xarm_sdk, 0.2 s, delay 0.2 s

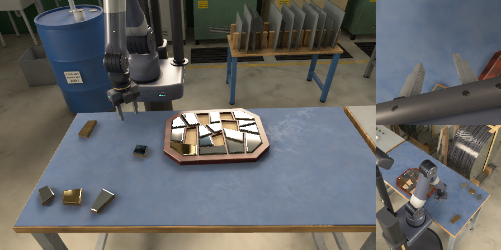R 331 -30 88, 0 1 -100, -62 79 1, 52. Base. Camera 1194 262 722, -78 -5 -63, -3 100 -5
arm.set_servo_cartesian([331.0, -29.6, 88.3, 179.4, 0.2, -141.8])
arm.set_gripper_position(402)
base.move(0.0, 0.0, 0.0)

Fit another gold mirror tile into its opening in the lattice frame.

arm.set_servo_cartesian([320.2, -157.9, 82.3, 179.7, 0.1, -171.3])
base.move(0.0, -0.1, 0.0)
